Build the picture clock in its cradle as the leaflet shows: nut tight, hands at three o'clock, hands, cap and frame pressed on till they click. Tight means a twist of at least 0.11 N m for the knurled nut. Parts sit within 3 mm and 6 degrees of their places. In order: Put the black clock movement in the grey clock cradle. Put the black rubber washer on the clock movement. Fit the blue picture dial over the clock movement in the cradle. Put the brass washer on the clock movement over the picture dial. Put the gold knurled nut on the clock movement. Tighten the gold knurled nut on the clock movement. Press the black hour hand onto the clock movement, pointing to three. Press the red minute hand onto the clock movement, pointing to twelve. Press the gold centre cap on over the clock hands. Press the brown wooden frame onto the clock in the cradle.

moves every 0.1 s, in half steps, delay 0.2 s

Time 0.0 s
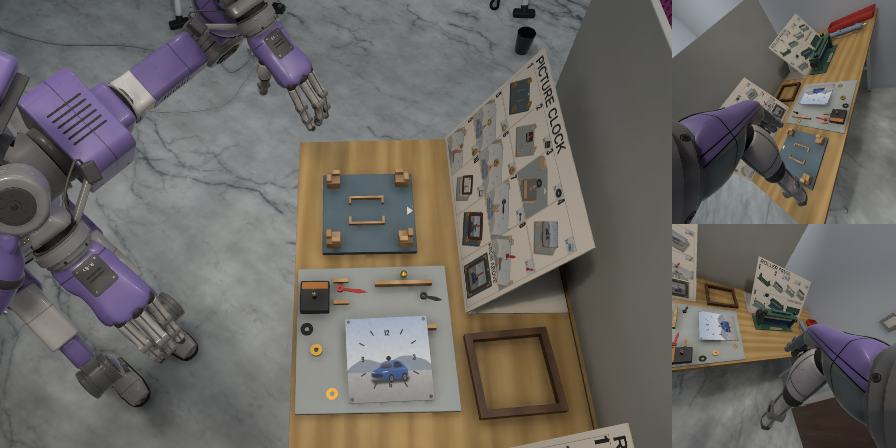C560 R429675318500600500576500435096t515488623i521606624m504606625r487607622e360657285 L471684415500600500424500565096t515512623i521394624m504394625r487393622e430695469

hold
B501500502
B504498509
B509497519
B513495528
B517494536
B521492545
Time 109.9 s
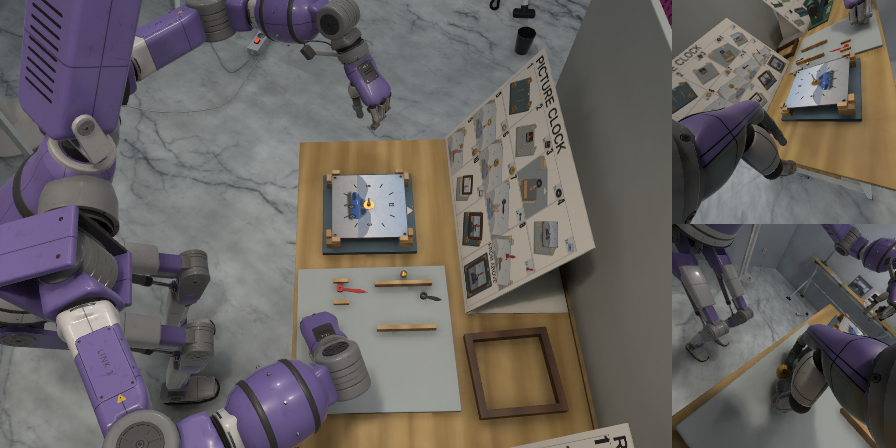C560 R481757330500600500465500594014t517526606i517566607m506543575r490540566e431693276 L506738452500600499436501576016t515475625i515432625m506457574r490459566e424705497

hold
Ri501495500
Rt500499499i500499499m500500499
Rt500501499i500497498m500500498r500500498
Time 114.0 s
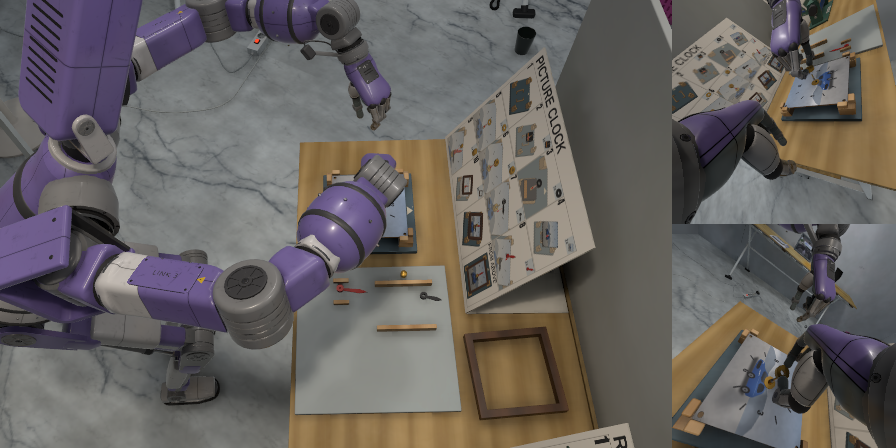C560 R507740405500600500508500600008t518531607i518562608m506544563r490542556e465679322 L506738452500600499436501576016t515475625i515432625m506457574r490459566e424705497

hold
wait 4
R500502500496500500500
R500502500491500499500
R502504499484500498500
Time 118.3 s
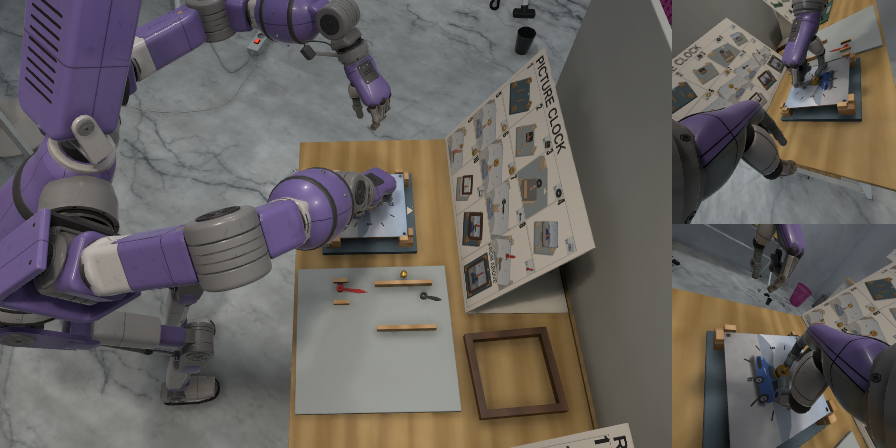C560 R506748403500600501565500576008t517532606i518563609m506545563r490543556e459658332 L506738452500600499436501576016t515475625i515432625m506457574r490459566e424705497

R499504503499564498500e516528491
R499504503499574498500e525546492
R501504502499588498500e531560507
R501504502500598500500e531564535
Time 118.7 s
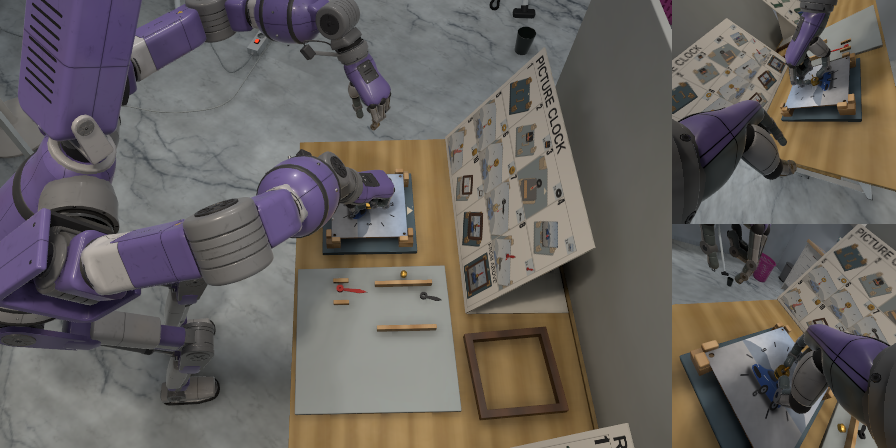C560 R506748403500600500590500543008t517532606i518563609m506545563r490543556e459657335 L505738452500600499436501576016t515475625i515432625m506457574r490459566e424705497

R499504503500602500500
R500502504499604498500e518544577
R500502504497602499500e520564574
R502504504498604501500t502510496
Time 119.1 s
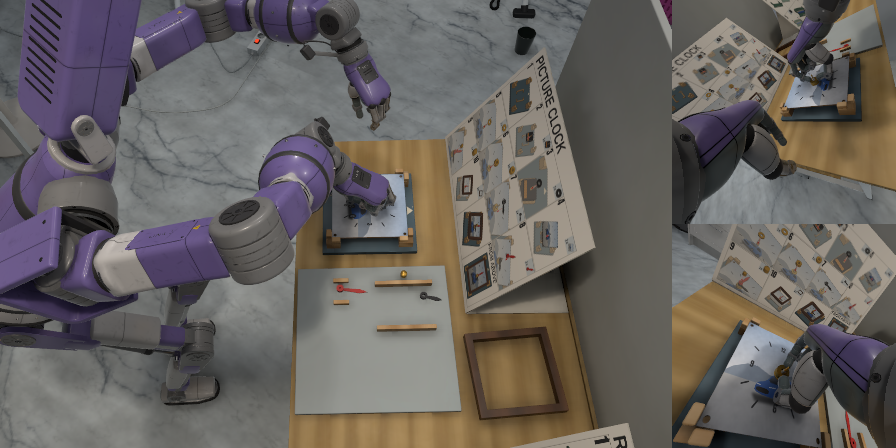C560 R505748403500600501596500473008t516531606i518562609m506545563r490543556e464668340 L505738452500600500436501576016t515475625i515432625m506457574r490459566e424705497

R502504504498604501500e500542584
R502504504498590501500
R503504501498552501500
R503504501498518501500e496504521
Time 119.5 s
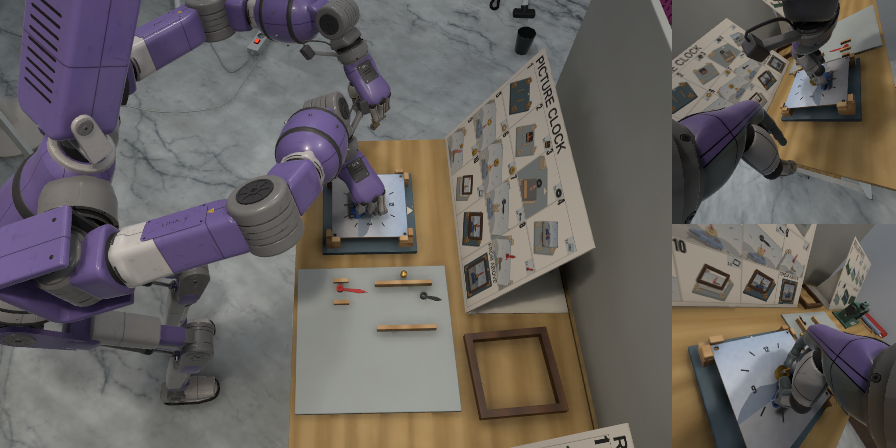C560 R505748404501600500551500414007t515531606i518562609m506545563r490543556e467678356 L505738452500600500436501576016t515475625i515432625m506457574r490459566e424705497

hold
hold
R504504498501486502500t503506498i502492496
R504504498500468500500t500501499i500498499
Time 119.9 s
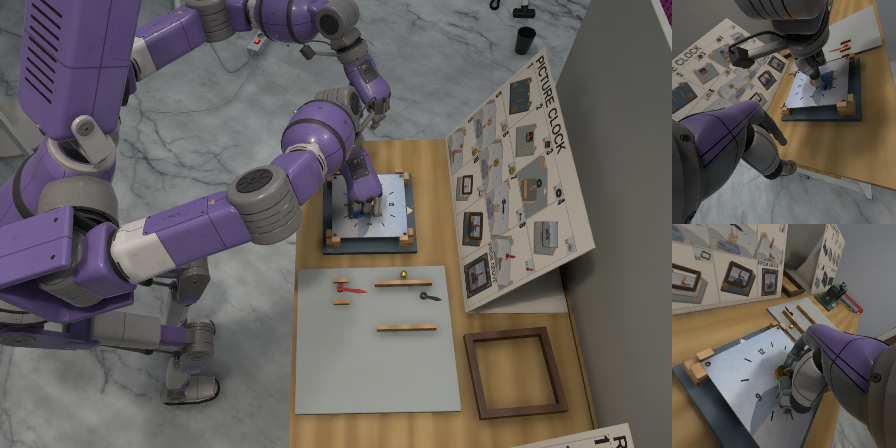C560 R505748404501600500538500407007t515531606i518562609m506545563r490543556e466680362 L505738452500600499436501576016t515475625i515432625m506457574r490459566e424705497

R506504498500436500500t500499500i500501500
R506504500498408501500t500498500i500502500e503472434
R506502498499396503500t500497501i500502500
R503502497499392503500t499497500i499503500e498480406
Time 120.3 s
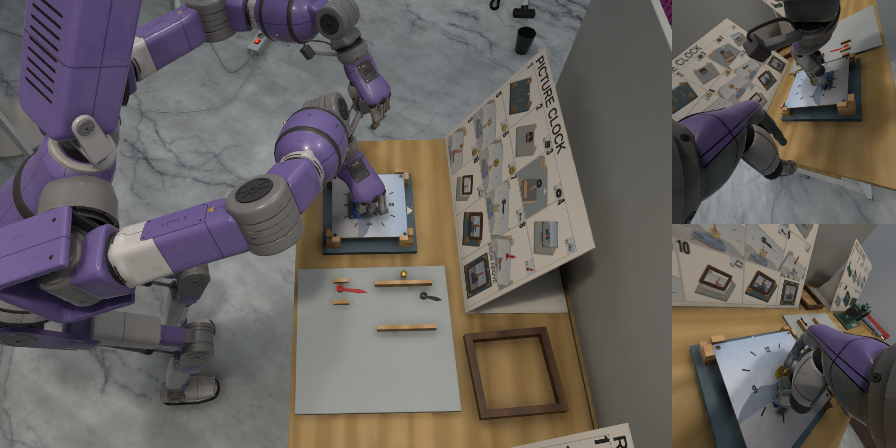C560 R505748404501600501566500425009t515531606i518563609m506545563r490543556e466678356 L505738452500600499436501576016t515475625i515432625m506457574r490459566e424705497

R501500497500392500500t499497501
R500500500500392500500t499498500e491498404
R502500499500390500500t501499500i500501500m500499503r500499502
R502498499502396499500t502501499i500500499m500499506r500498506e486508424
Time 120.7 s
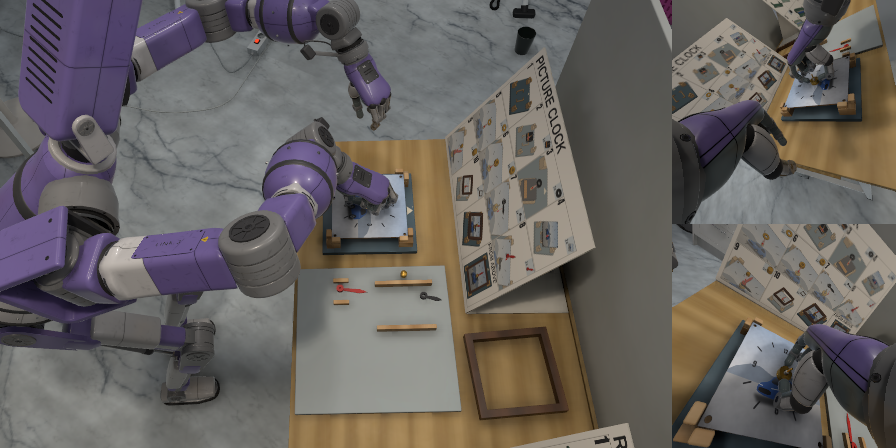C560 R506748404500600500600500495014t515527607i517566609m506545563r490543556e466674338 L506738452500600499436501576016t515475625i515432625m506457574r490459566e424705497

R502500499503408501500t502501500r500497507
R503498501500418500500m500500506r500498506e490500465
R504498500500426500500t501500500m500500505r500499504
R505498502502430499500m500499505r500500503
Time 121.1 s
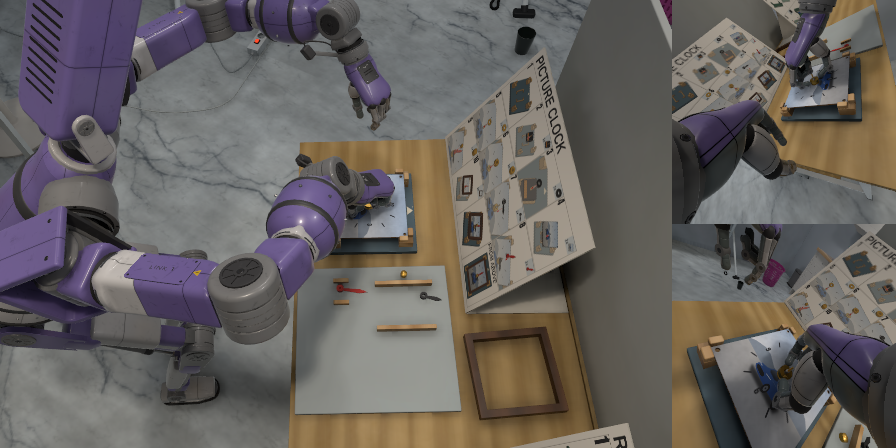C560 R506749404499600500579501562013t516527606i517566608m506544568r490541562e464675322 L506738452500600499436501576016t515475625i515432625m506457574r490459566e424705497

R504500500502432499500e508574477 Le500502500
R503500501502430499500e511600485
R502500499501420502500e513602510
R501500502500408500500
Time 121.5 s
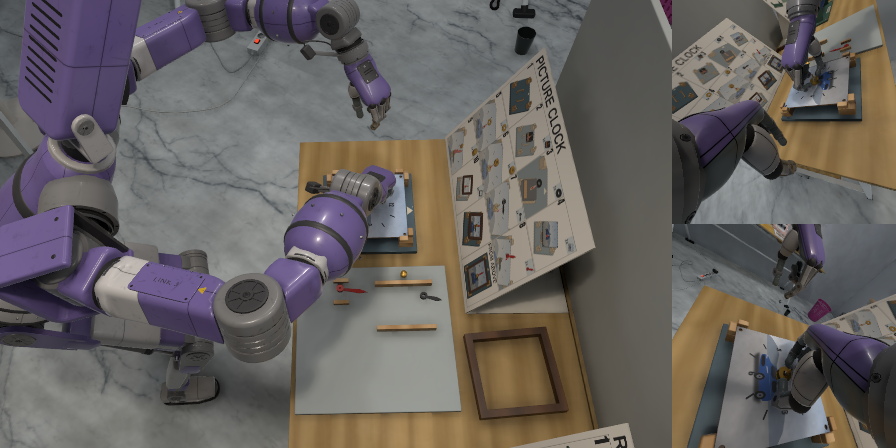C560 R507748404500600499538500593013t517527606i517566608m506543574r490540566e464682318 L506739452500600499436501576016t515475625i515432625m506457574r490459566e424705497

R499502503500400500500
R499502503500396500500
R499502503500394500500
R499500503499394498500
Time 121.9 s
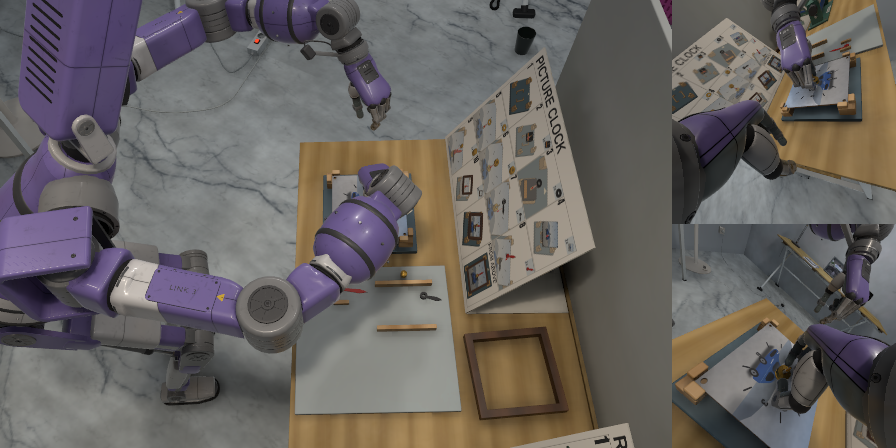C560 R507748404500600500472500596013t517527606i517566608m506543574r490540566e467698325 L506738452500600500436501576016t515475625i515432625m506457574r490459566e424705497

R499498503497424499500
R499498503497464499500
hold
hold
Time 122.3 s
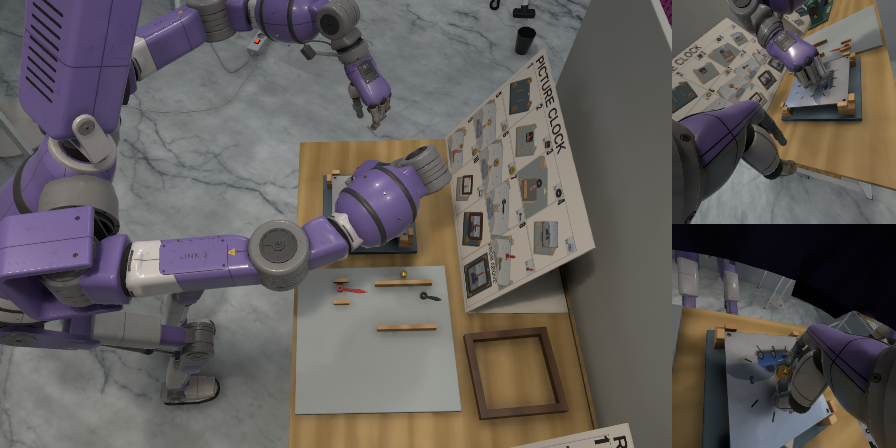C560 R506748405499600501420498560013t517527606i517566608m506543574r490540566e469700350 L506739453500600499436501576016t515475625i515432625m506457574r490459566e424705497

R500500500497500499500
hold
R500500500500502500500t500503500i500496500
R500500500500514500500t501505500i501495500
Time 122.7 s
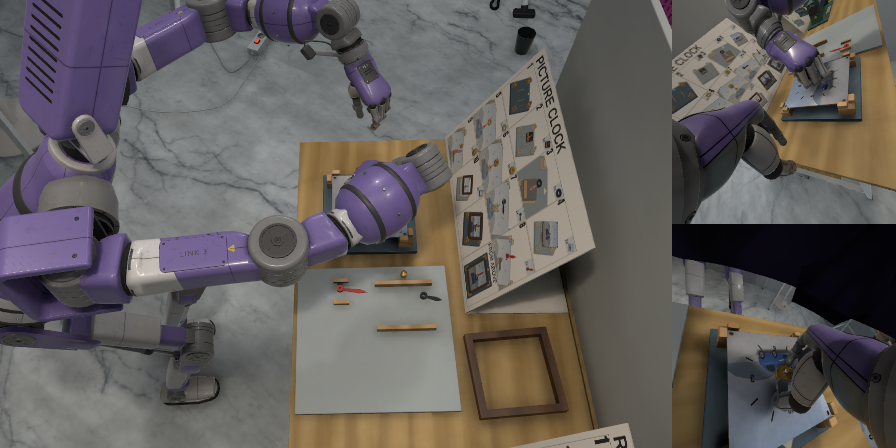C560 R506748405500600500420500559013t517527606i517566608m506543574r490540566e469700352 L506738452500600499436501576016t515475625i515432625m506457574r490459566e424705497

R502500499500534500500i501495500e503498445
R504500498500566500500t500499500i500499499
R503500497500594500500t500502498i500496497m500500499r500500499
R500500496500604500500t500507496i501492495m500500497r500500497e481492376
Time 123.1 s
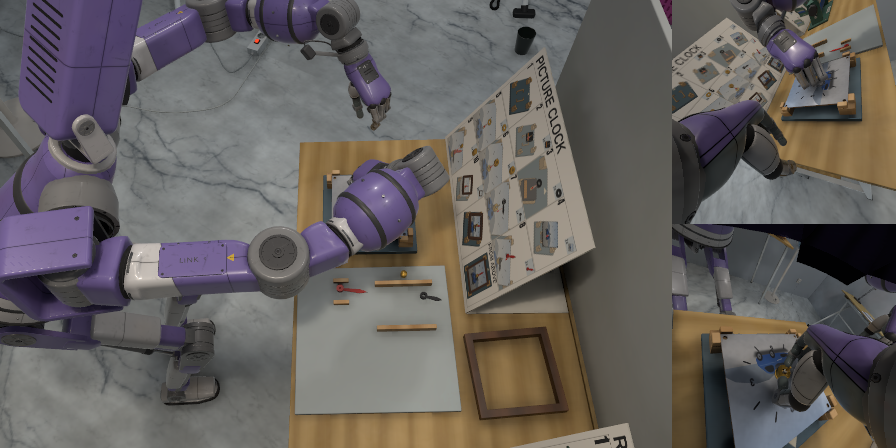C560 R507748405500600500432500573008t518531606i518563608m506543574r490540566e469700347 L506739452500600499436501576016t515475625i515432625m506457574r490459566e424705497

R500500496502606499500t501511496i502489495
R499498498504596498500m500500497r500500497e482464423
R499498498504588500500t502511496i502488495m500500497r500500497
R499498498503580501500t502511495m500500497e488450470
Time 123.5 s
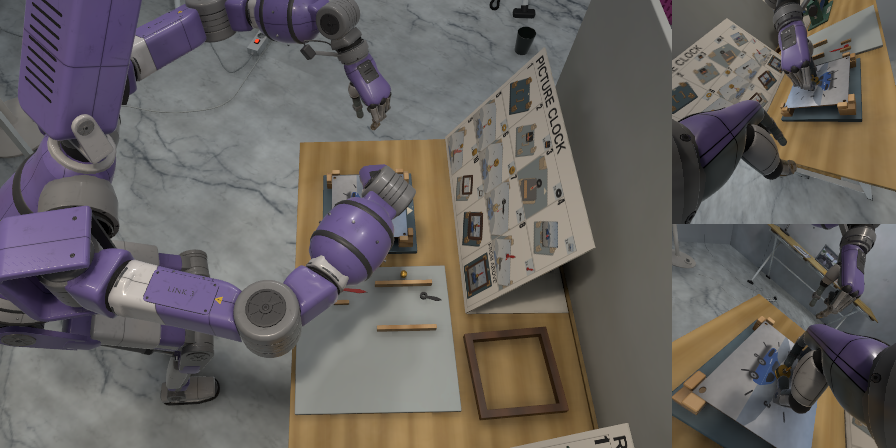C560 R507748404500600499500501600007t517531606i518563607m507543571r490540563e467698324 L506738452500600499436501576016t515475625i515432625m506457574r490459566e424705497

R499500498502578499500m500500497r500500497
R497500499500574500500m500500497r500501497e496446502
R497500499500576500500
R497500499500584500500m500500497r500501497
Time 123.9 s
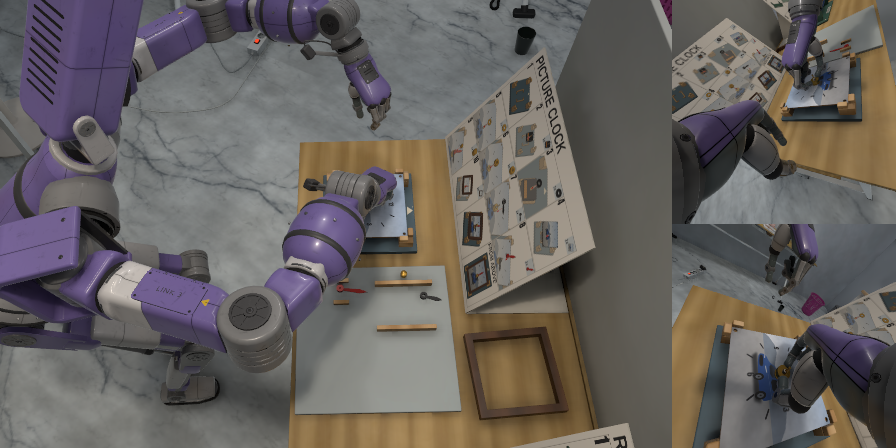C560 R507748404500600500556500583007t518531606i518562608m507543567r490540560e464688316 L506738452500600499436501576016t515475625i515432625m506457574r490459566e424705497

R498500501499590498500e512486545
R498500501499598498500
R498500501499604498500m500501499r500501499e516488582
R499500503498604501500
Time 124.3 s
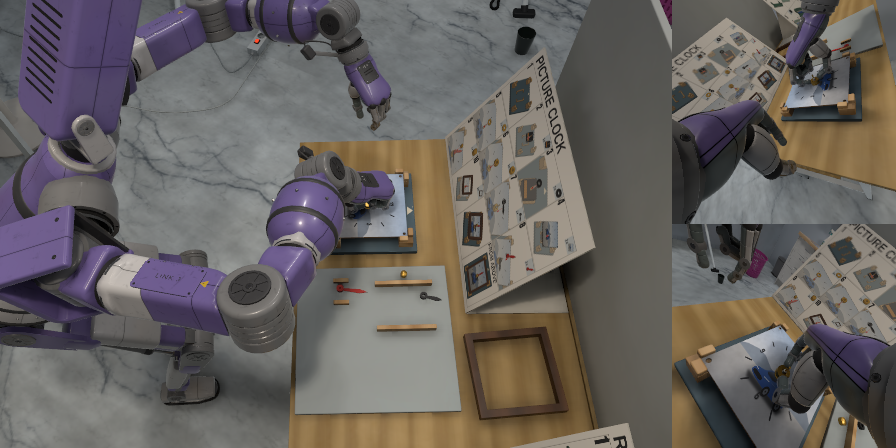C560 R506748403499600500594500533007t518531606i518562608m507543564r490542556e465682321 L506738452500600499436501576016t515475625i515432625m506457574r490459566e424705497

R499500503497608499500
R499500503497608499500e508512603
R499500503498606501500
R502500504498608501500
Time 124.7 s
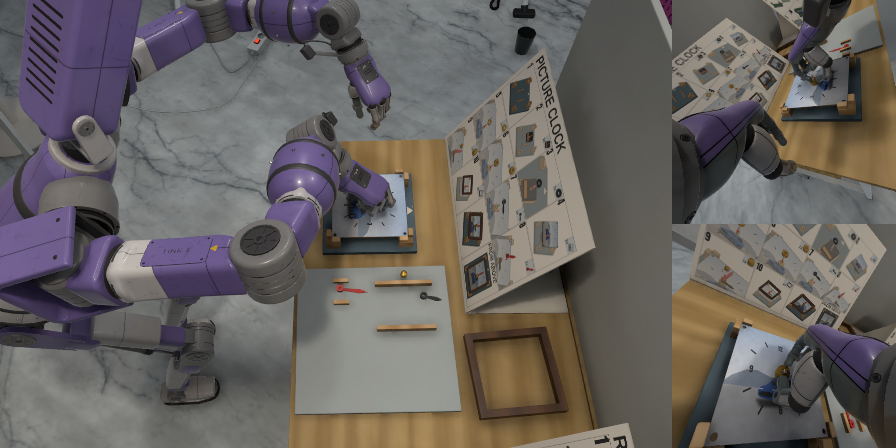C560 R505748403500600501590500457007t518531607i518562608m507544563r490543556e468681339 L505738452500600499436501576016t515475625i515432625m506457574r490459566e424705497

R499502503498594501500e493526578
R501502502498554501500
R501502502498516501500
hold
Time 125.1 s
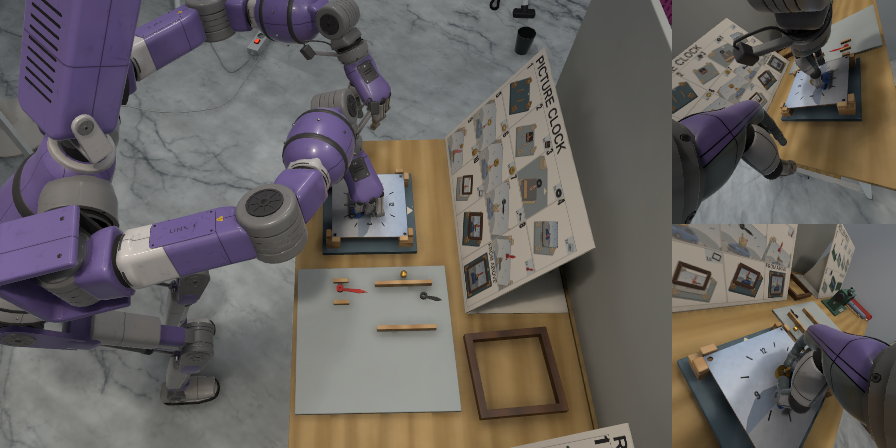C560 R505748404500600501541501409007t517531606i518562608m507544563r490543556e468686357 L506738452500600499436501576016t515475625i515432625m506457574r490459566e424705497

hold
hold
R502502499498486501500t501507497i502493497m500501499
R502502499500468500500t500502499i500498499m500501500
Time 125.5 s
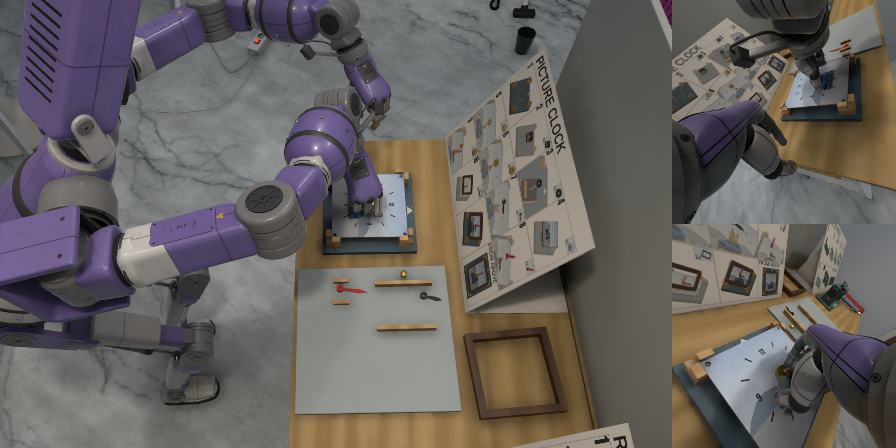C560 R505748404500600500538500408007t517531606i518562608m507544563r490543556e467686359 L505738452500600499436501576016t515475625i515432625m506457574r490459566e424705497

R504502498500438500500t500499500i500501500m500499500
R506500498500410500500t500498500m500499501e505474427
R504502498498398501500t500497500i500503500
R501500497498392501500t499497500e497482408
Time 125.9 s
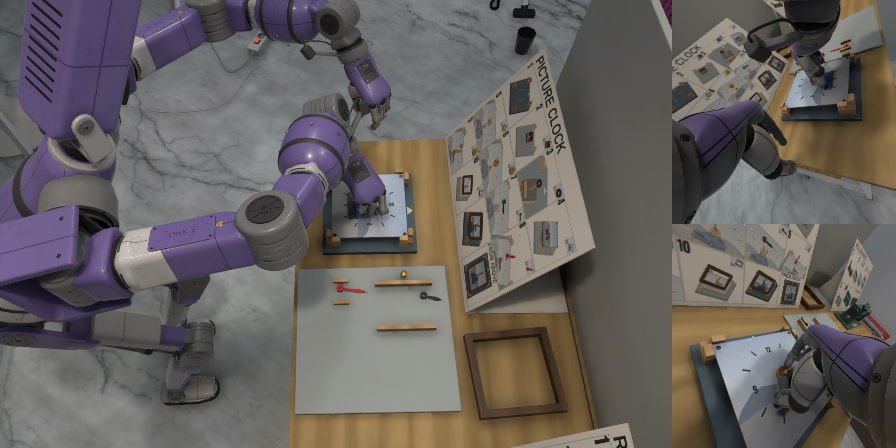C560 R506748404501600501567500425008t518530606i518563608m507544563r490543556e468685354 L506738452500600499436501576016t515475625i515432625m506457574r490459566e424705497

R502500499501392502500t499497500i499503500
R502500499501394502500e487496406
R502500499500392500500t500501500i500501500m500499504r500498504
R503498501502396499500t500501500m500500506r500499505e482506425
